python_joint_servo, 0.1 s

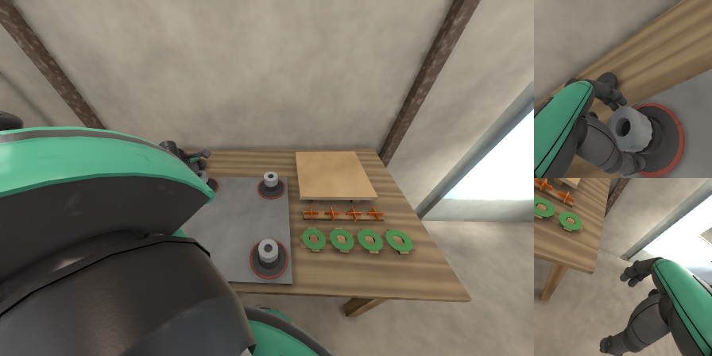R joints 27 107 -39 126 92 -32 3, 401 -337 217, 1 1 -100, 91 42 1, 84, tips 15 -3 124, 24 96 125, 6 96 125, -10 40 66, -22 39 59. L joints 73 114 -109 101 44 -29 76, 254 667 78, 0 0 -100, -61 -79 0, 76, tips 15 -1 124, 24 -92 125, 7 -92 125, -10 -40 65, -21 -39 59. Torso joints 310. Base. Head 45 42. Camera 86 59 592, 48 53 -70, 71 -71 -4
right.servo_j([0.480, 1.859, -0.686, 2.199, 1.614, -0.563, 0.054])
right.gripper.move(0.084)
right.move_thumb(0.015, -0.003, 0.124)
right.move_index(0.024, 0.096, 0.125)
right.move_middle(0.006, 0.096, 0.125)
right.move_ring(-0.010, 0.040, 0.066)
right.move_little(-0.022, 0.039, 0.059)
left.servo_j([1.268, 1.988, -1.900, 1.764, 0.762, -0.506, 1.319])
left.gripper.move(0.076)
left.move_thumb(0.015, -0.001, 0.124)
left.move_index(0.024, -0.092, 0.125)
left.move_middle(0.007, -0.092, 0.125)
left.move_ring(-0.010, -0.040, 0.065)
left.move_little(-0.021, -0.039, 0.059)
torso.move(0.310)
base.move(0.000, 0.000, 0.000)
head.move(0.787, 0.733)

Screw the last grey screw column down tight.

right.servo_j([0.468, 1.845, -0.688, 2.192, 1.595, -0.561, 0.061])
right.gripper.move(0.085)
right.move_middle(0.006, 0.097, 0.125)
right.move_ring(-0.010, 0.041, 0.065)
right.move_little(-0.021, 0.039, 0.059)
left.servo_j([1.384, 1.960, -1.970, 1.779, 0.697, -0.702, 1.519])
left.gripper.move(0.077)
left.move_thumb(0.014, -0.001, 0.124)
left.move_middle(0.006, -0.092, 0.125)
left.move_little(-0.021, -0.040, 0.059)
torso.move(0.315)
